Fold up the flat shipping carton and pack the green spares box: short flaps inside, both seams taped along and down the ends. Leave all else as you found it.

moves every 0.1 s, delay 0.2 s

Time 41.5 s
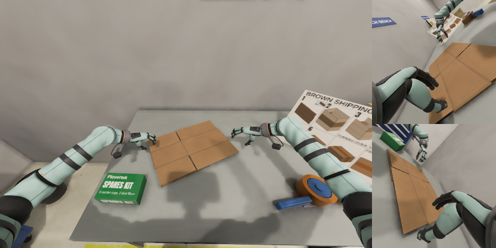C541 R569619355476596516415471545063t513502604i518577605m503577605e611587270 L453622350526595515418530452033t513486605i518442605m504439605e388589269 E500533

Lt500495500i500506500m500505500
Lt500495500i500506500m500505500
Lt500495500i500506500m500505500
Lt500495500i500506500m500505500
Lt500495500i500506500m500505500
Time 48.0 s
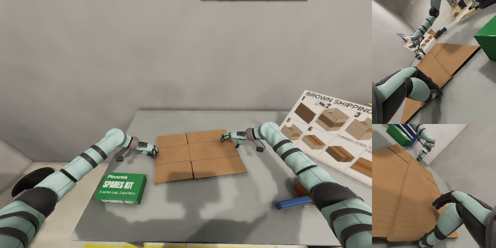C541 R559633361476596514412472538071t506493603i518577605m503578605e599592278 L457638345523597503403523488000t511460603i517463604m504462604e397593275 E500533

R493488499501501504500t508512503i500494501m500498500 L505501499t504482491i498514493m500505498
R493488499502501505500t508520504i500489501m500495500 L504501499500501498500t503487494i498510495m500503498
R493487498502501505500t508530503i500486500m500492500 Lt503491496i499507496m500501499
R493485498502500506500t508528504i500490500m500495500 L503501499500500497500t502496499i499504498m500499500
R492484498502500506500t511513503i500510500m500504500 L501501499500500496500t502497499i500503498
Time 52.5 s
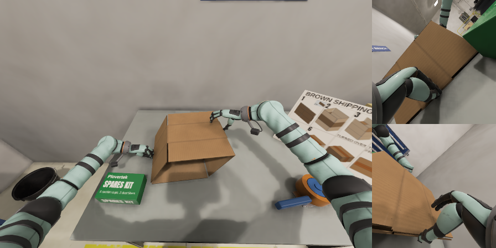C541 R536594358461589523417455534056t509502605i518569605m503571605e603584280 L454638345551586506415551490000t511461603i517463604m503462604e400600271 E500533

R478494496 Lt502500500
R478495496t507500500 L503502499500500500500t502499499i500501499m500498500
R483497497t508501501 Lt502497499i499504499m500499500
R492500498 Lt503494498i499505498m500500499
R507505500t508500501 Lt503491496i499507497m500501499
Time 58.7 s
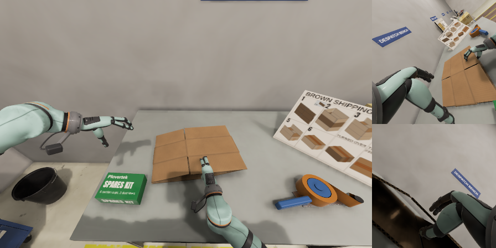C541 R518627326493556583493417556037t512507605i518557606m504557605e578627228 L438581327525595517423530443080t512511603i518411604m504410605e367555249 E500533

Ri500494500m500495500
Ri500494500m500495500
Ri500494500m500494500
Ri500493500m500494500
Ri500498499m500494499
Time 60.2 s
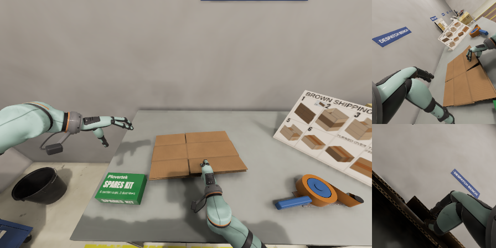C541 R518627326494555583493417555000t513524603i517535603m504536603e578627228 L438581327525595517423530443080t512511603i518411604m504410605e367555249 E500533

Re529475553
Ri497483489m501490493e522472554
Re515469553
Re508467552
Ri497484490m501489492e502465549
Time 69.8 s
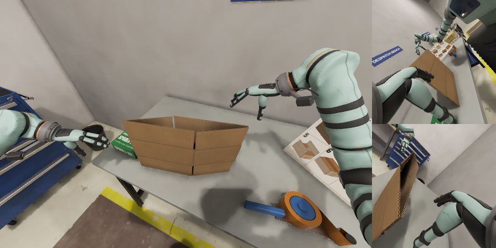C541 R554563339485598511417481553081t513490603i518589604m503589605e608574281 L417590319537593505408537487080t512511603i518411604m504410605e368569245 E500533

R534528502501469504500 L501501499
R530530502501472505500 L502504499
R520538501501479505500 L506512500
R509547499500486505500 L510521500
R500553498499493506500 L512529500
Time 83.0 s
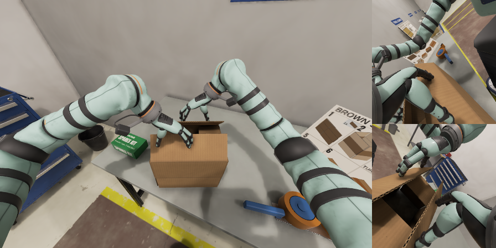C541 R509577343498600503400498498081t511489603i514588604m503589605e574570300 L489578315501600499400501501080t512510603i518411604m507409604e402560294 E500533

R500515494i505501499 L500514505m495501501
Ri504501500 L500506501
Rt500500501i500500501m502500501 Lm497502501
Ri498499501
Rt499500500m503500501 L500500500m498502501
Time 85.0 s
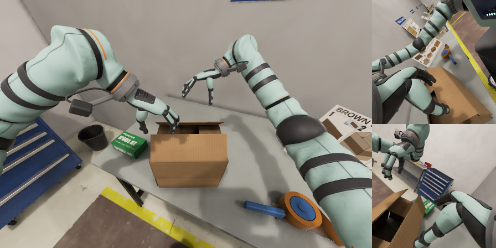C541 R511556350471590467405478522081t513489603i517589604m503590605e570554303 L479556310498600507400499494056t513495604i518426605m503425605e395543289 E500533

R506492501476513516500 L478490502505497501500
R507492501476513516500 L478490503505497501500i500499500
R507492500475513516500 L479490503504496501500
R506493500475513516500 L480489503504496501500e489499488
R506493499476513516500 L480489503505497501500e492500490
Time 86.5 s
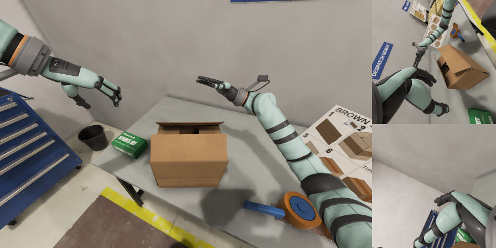C541 R516540351409466476470514594081t513489603i517589604m503590605e594588284 L444541318491594533403500474054t512494604i518427605m503427605e375538266 E500533

hold
hold
hold
R500498498 L501498498
R500498498
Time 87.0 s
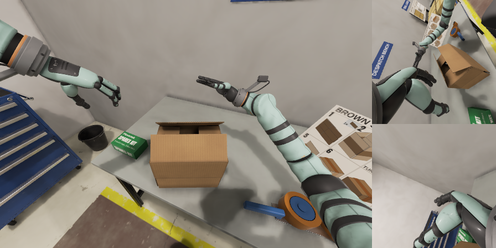C541 R516540351409465477470514594081t513489603i517589604m503590605e594588284 L444541318491594533403500474054t512494604i518427605m503427605e375537266 E500533

hold
hold
Rt503502501i501501499
Rt524516502i501508497m500506499
Rt546541493i503522488m500514497
Rt548565477i504528481m500529489
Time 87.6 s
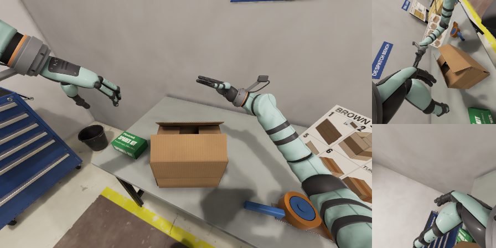C541 R516540351409465477470514594081t514490603i518589604m503590605e594588284 L444541318491594533403500474054t512494604i518427605m503427605e375537266 E500533

Rt522577462i504525480m500529486
Rt493563465i503516485m500522486
Ri501507492m500511491
Rt484516492i500500499m500503497
Rt493505498i499486510m500493505
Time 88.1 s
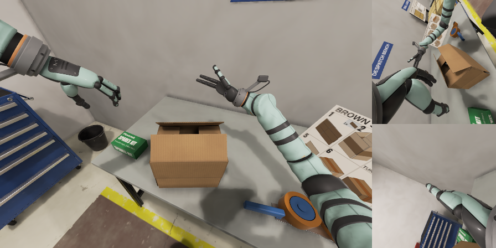C541 R516540351409465477470514594032t560577568i522619584m503625590e594588284 L444541318491594533403500474054t512494604i518427605m503427605e375537266 E500533

Rt500499501i498467512m501473512
Rt501497502i498459506m501456508
Rt506495503i498463496m501454499
Rt504497501
Rm500487495
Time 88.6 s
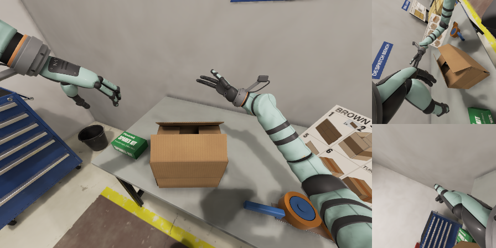C541 R516540351409465477470514594000t550583565i520582594m504592600e594588284 L444541318491594533403500474054t512494604i518427605m503427605e375537266 E500533

Rt500499501i500497498m500496498
hold
B499498500
B496494499
B492487499
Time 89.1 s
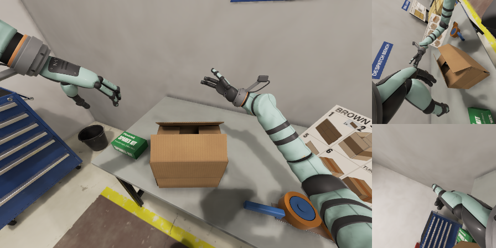C541 R516540351409465477470514594000t554581567i519567588m504571594e594588284 L444541318491594533403500474054t512494604i518427605m503427605e375537266 E500533

B487479498
B482472497
B478466497
R503498497500500500500 B475461496
B472456495
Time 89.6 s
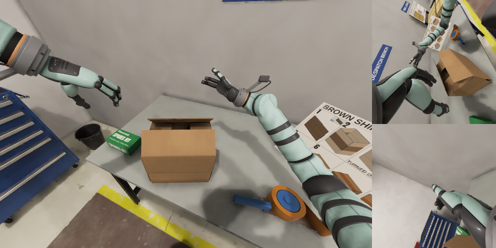C541 R517540351409465477470514594000t554580567i519567588m504571594e594588284 L445541318491594533403500474054t512494604i518427605m503427605e374537266 E500533

B469451495
B466447495
B464445495
B464443494
B464442494
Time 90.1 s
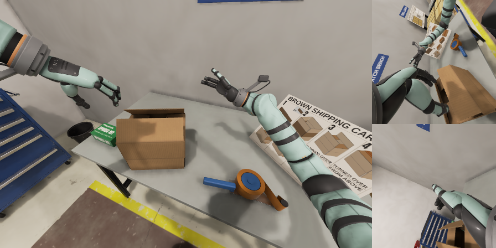C541 R516540351409465477470514594000t554580567i519567588m504571594e592588285 L445541318491594533403500474054t512494604i518427605m503427605e373537267 E500533

B463443495
L500499500 B464444495
B466447494
B468450495
B471454496
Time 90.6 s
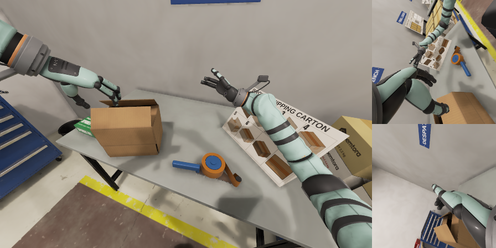C541 R516540351409465477470514594000t554580567i519567588m504571594e591588286 L444541318491594533403499474054t512494604i518427605m503427605e372537267 E500533

B474459496
B477465496
B481471497
B486477498
B490484498
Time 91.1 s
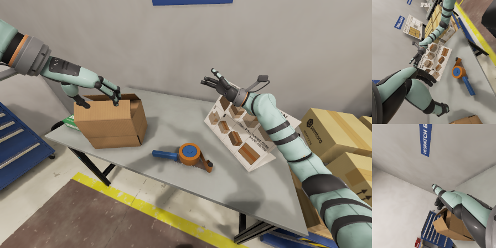C541 R516540352409465477470514594000t554580567i519567588m504571594e592588286 L444541319490594533403499474054t512494604i518427605m503427605e373537267 E500533

B495492499
hold
hold
hold
hold
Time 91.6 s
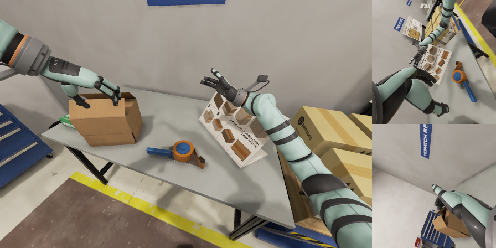C541 R516540352409465477470514594000t554580567i519567588m504571594e594588284 L444541319491594533403499474054t512494604i518427605m503427605e375538266 E500533

hold
hold
hold
hold
L505520511501488501500
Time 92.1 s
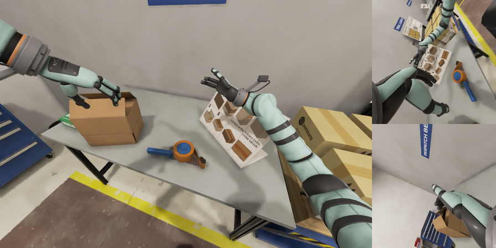C541 R516540351409465477470514594000t554580567i519567588m504571594e594588284 L444541318491594533403499474054t512494604i518427605m503427605e375537266 E500533

L512540522501476501500
L516544525502472501500
L517543526502472502500
L517543525502473502500
L516545524503474501500e524522531
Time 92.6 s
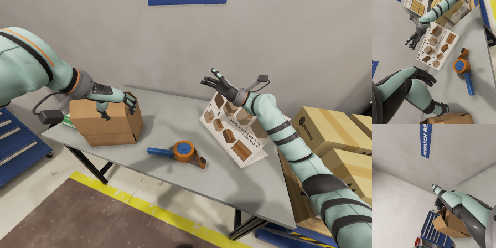C541 R516540351409465477470514594000t554580567i519567588m504571594e595588284 L449557327478593528418498443054t513494604i518427605m503427605e378541271 E500533

L514547522503476501500
L512548519502478502500
L511549518502480502500
L511551517502482501500
L510551514502484501500
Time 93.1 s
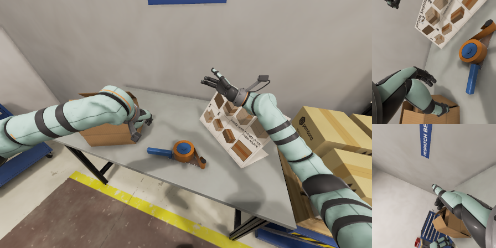C541 R516540351409465477470514594000t554580567i519567588m504571594e594588284 L456584339464592517452497412054t513494604i518427605m503427605e390551286 E500533

L510550513502485501500
L509552512502486501500
L507550511502488501500
L504530506502493500500
hold
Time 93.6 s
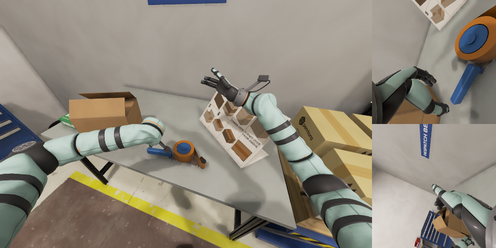C541 R516540351409465477470514594000t554580567i519567588m504571594e594588284 L460613347459591507480498402054t513494604i518427605m503427605e404567293 E500533

L500500498
L500499499500500500500
hold
hold
hold
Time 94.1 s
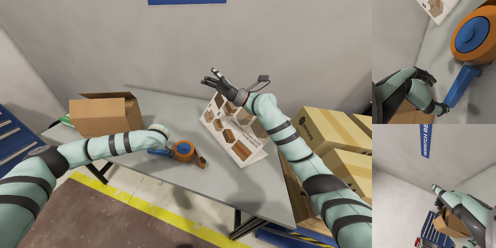C541 R516540351409465477470514594000t554580567i519567588m504571594e595588284 L461618348458591506484499401054t513494604i518427605m503427605e408572294 E500533

hold
L499498499
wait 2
L492514501
L485529502
L483534502
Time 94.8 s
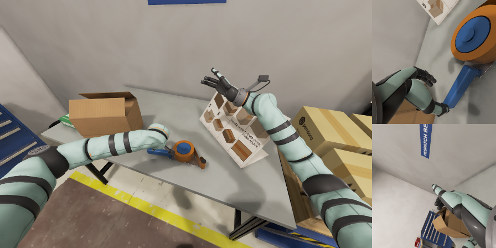C541 R516540351409465477470514594000t554580567i519567588m504571594e594588284 L461619349459591506484500401054t513494604i518427605m503427605e408572294 E500533

L483531501
L489518499
L497505498
hold
Lt500497500i500503500m500503500
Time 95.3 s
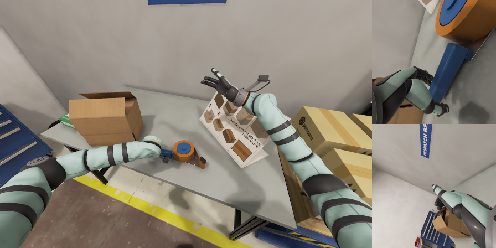C541 R516540351409465477470514594000t554580567i519567588m504571594e595588284 L453634350458591506485499401054t513494604i518427605m503427605e404578289 E500533

Lt500495500i500506500m500505500
Lm500505500
Lt500495500i500505500m500505500
Lt500496500i500505500m500505500
Lt500496500i500505500m500505500
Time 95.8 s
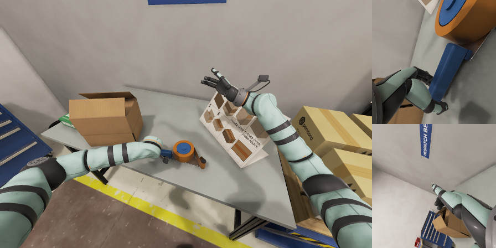C541 R516540351409465477470514594000t554580567i519567588m504571594e594588284 L454634350458591506484499401045t513490605i518433605m504431605e404578289 E500533

Lt500496500i500505500m500505500
Lt500496500i500505500m500505500
Lt500496500i500505500m500505500
Lt500496500i500505500m500505500
Lt500496500i500505500m500505500
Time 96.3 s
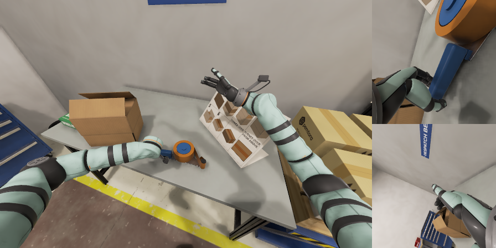C541 R516540351409465477470514594000t554580567i519567588m504571594e594588284 L454634350458591506484499401032t513484605i518440605m504439605e404578289 E500533

Lt500496500i500505500m500505500
Lt500495500i500505500m500505500
Lt500495500i500505500m500505500
Lt500495500i500499500m500505500
Lt500493498i500504498m500502499
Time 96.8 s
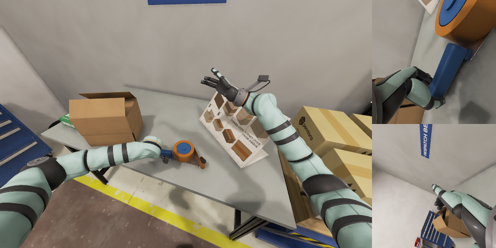C541 R516540351409465477470514594000t554580567i519567588m504571594e594588284 L454634350458591506484499401020t513479605i518446606m504446605e404578289 E500533

Lt502481493i499512495m500505497
Lt503470487i499520492m500509495
Lt504468486i499521491m500511495
Li499521491
Lm501511495
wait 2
L504482499
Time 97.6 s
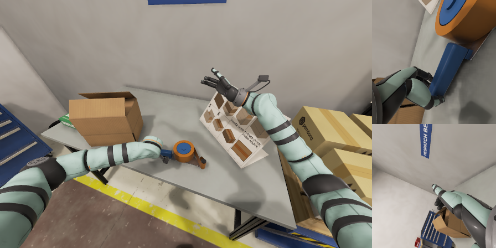C541 R516540351409465477470514594000t554580567i519567588m504571594e594588284 L453634350458591506485500401016t514477604i522449605m503448605e404578289 E500533

L507464499
L510456497500500501500e504480510
L514453495e508478511
L519451495501500501500e513479513
L523451495501500502500t503468485i493521490e518478515
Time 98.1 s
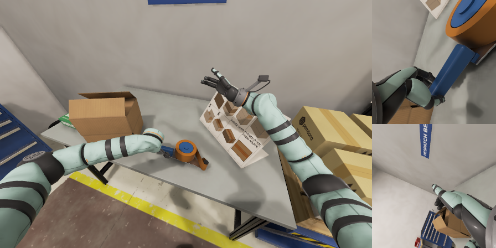C541 R516540351409465477470514594000t554580567i519567588m504571594e595588283 L456622349458591506485499401016t514477604i524449605m504447605e405573292 E500533

L526454496500500502500e522477515
L529454496500500502500e527474515
L534455493501500503500e533472515
L539457491501500503500t507469486e539470514
L544461491501500503500
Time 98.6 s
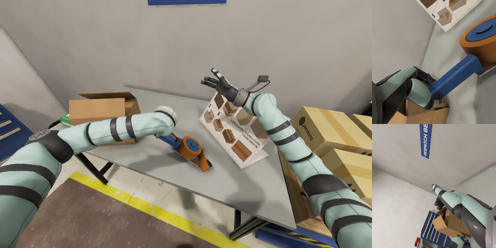C541 R516540351409465477470514594000t554580567i519567588m504571594e594588283 L469597347454589506485499401016t511476604i518448605m504447604e415560300 E500533

L547465491501500503500
L548468491501501504500
L547470491501501504500
L537466491502502503500e540468493
L525459491502505502500e526470492
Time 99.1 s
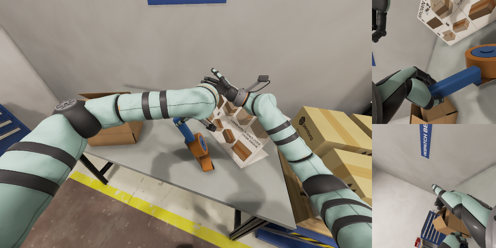C541 R516540351409465477470514594000t554580567i519567588m504571594e594588283 L493577343447584507484499401016t512476604i517448605m504447604e440542304 E500533

R497499498 L511452492501508501500e510478494
R497503498 L502450493501511500500m500509497
R496512497 L498456494502514501500
R495521496 L498466493502518502500
R495531495 L498479491502523502500
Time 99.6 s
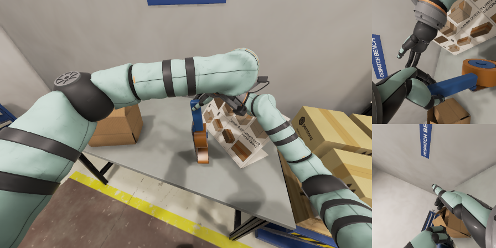C541 R516541351409465477470514594000t554580567i519567588m504571594e594589283 L506555340444581515473500404016t514476604i517448605m504448604e451526301 E500533

R494539494 L498488490502526502500e479525508
R491543494 L496493490502527503500e481531508
R491541494500500500500 L496495490502526503500e483529506
R494524496 L497496493501516501500e490518503
R498506497 Le498508501
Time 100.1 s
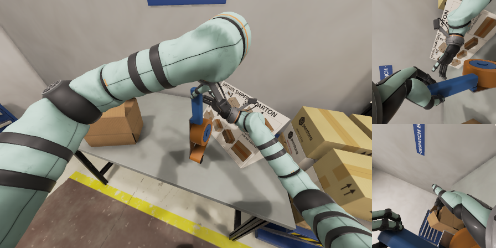C541 R513561349409465477470514594000t554580567i519567588m504571594e589601277 L505544338453578542434500425016t514476604i517448605m504448604e442533303 E500533

R500499498
hold
hold
hold
R498498499 L498498497
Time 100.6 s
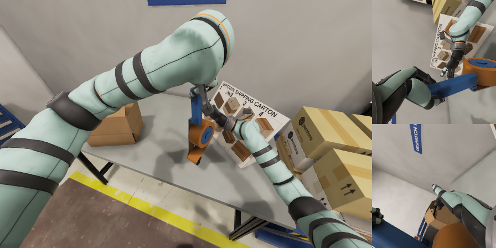C541 R512567348409465477470514594000t554580567i519567588m504571594e587605274 L505544337458577549424500435016t514476604i517447605m504448604e439538304 E500533

R498498499
R498498499 Lt503469486m500509497
L499498498
hold
hold
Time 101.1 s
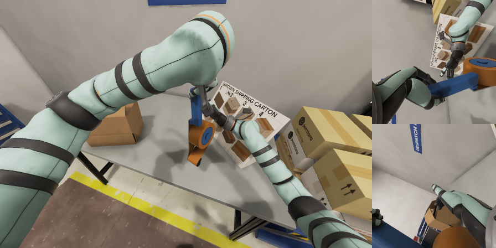C541 R512567349409465477470514594000t554580567i519567588m504571594e586604274 L505544337458577549424500435016t514476604i517448605m504448604e439538304 E500533

R489491484499496496500
R479484469498491493500
R478483465497490492500 L499497497500500500500
R479484466497490493500
R483487470499493495500
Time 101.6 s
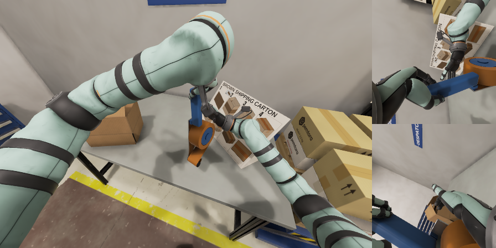C541 R507564342409469472465518592000t554580567i519567588m504571594e590601275 L505544337458577549424500435016t514476604i517448605m504448605e439538304 E500533

R487488475
R490490479
R494492484
R497495491
hold
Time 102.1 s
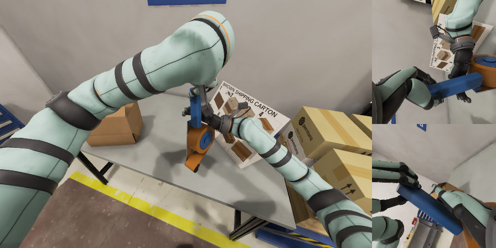C541 R499558327410475464458523588000t554580567i519567588m504571594e597594277 L505544337458577549424499435016t512476604i517448605m504447605e439538304 E500533

hold
Ri500494497m500493496
Ri500489494m500488493
Ri500489494m500488493
R499498497i500490493m500489492
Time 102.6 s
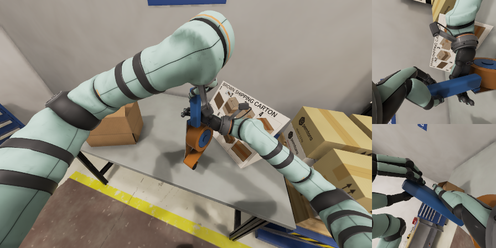C541 R499558326410474464458523588000t553581567i519566587m504569593e598594277 L505544336458577549424499435016t512476604i517448605m504447605e439538304 E500533

Ri500496497m500491492
Ri500502501m500492491
Rm500493491
Rm500494491
Ri500497498m500499498
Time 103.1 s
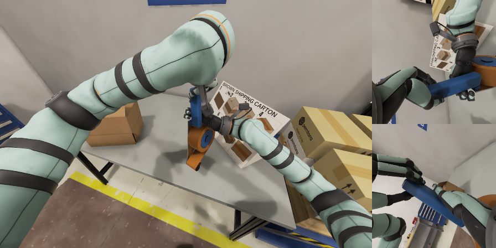C541 R499558326410474464458523588000t553581566i519555581m504552580e598594277 L505544336458577549424499435016t513476604i517448605m504447605e439538304 E500533

Rm500498498
R498498498i499495496m500498497
R496498499i499495495m500497495
R494498500i500494495m500497495
R494498501i500495495m500498495
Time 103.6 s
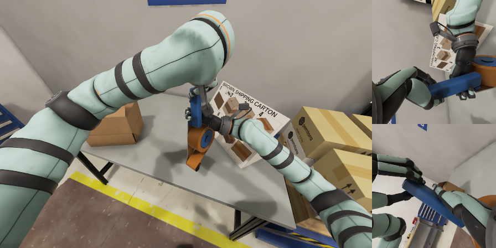C541 R499558326410474464458523588000t553581566i519554581m504547573e598594277 L505544336458577549424499435016t513476604i517448605m504447605e439538304 E500533

R494498501t500499501i500496496m500498495
R494499501i500496496m500498495
R494499501i500496496m500498495
Ri500497496m500498495
R496498498i500497495m500498495
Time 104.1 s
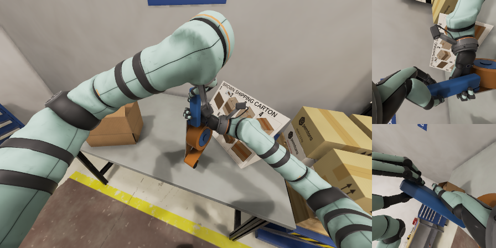C541 R497558327410474464458522588000t555581566i519548576m504543569e596594278 L505544337458577549424499435016t513476604i517448605m504447605e439538304 E500533

Ri500497495
Rm500499495
Ri500497495m500499495
Rm500499495
Ri500497495m500499495 L499497498
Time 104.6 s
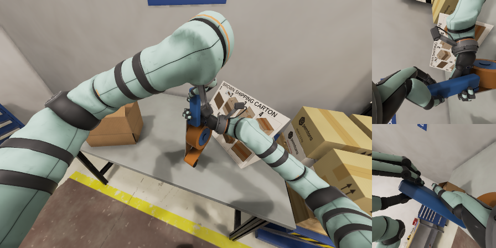C541 R496558328410474464458522588000t556580566i518545573m504541566e595594278 L505544337458576549424500435016t513476604i517448605m503448605e439538304 E500533

Rm500499495
Ri500497495m500499495 Lt502469486
Rm500499495
L500499498500500500500t502473489i500519491m500508497
Ri500497495m500499495 Lt501488497i500508497m500503499
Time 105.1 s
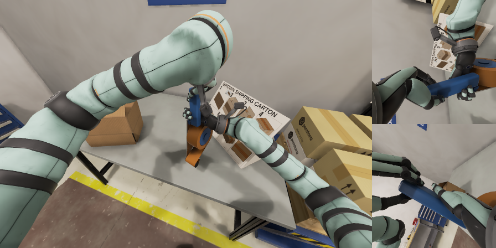C541 R496558328410474464458522588000t556580566i518543571m504540565e595594278 L504544337458577549424500435016t514476604i517448605m504448605e439538304 E500533

Lt500501500i499500500m500499500
Rm500499495 Li499499500
Ri500498495m500499495 Lt500501499i499498500m500498500
Ri500498495 Lt500500499i500497500m500497500
Rm500499495 Lt500502499i499495500m500495500
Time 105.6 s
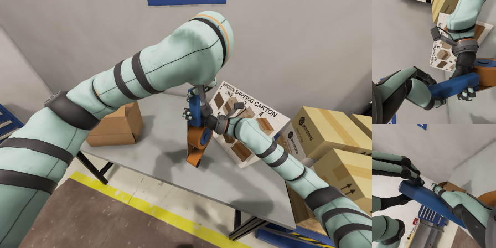C541 R496558327411473464458523588000t556580566i518541571m504539564e595594278 L504544337458576548424499435020t514480605i518447605m503447605e439537304 E500533

Lt499506500i500490500m500490500
Ri500498496m500499496 Lt499512500i500486500m500486500
Lt499511500m500488500
Lt499506500
Lt500501500
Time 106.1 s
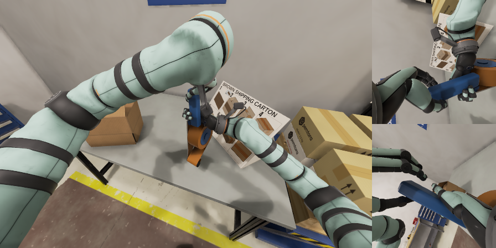C541 R496558327411474464458522588000t556580566i518541570m504538564e595594279 L504544337458577548424499435041t513489604i517435606m503435605e439538304 E500533

L500497498
R500497499 L505485490500501500500t500504500i501494500m500494500
R502496500 L510470481499501499500t500510500i501488500m500489500
R507491503 L494473481497504498500t500515500i500484500m500484500
R512486508501501501500 L470486486496507498500t500513499i500490500m500487500e469502499
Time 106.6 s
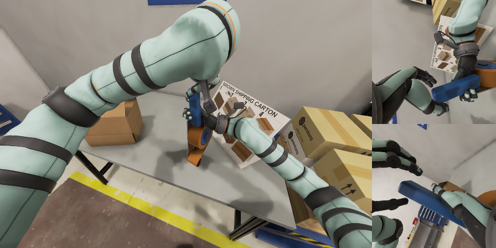C541 R496558327411474464458523588000t556580566i518540571m504538564e595594278 L506540334458577548424499435054t513494604i518428606m503427605e440535303 E500533

R514482513502502501500 L451497494494508497500t500508499i500494499e455520500
R516479516502502501500 L441502499493509496500e448527496
R521475518502502502500 L443505498493508497500t500501500e449527492
R524474519502502502500i500498495m500500496 L449503494493508498500e457523489
R528470521502502503500 L458502492494507498500
